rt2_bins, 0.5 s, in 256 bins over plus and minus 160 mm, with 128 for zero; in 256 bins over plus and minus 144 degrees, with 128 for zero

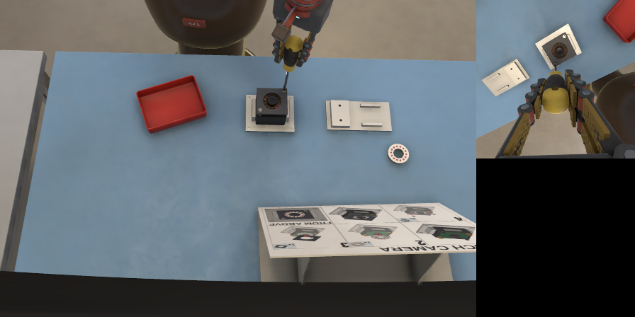R 393 251 231, -1 0 -100, -35 -94 0, 30. Base. Camera 934 202 1029, -35 -3 -94, -13 99 1

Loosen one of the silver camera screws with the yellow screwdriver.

0 127 128 136 128 128 108 255 128 128 128
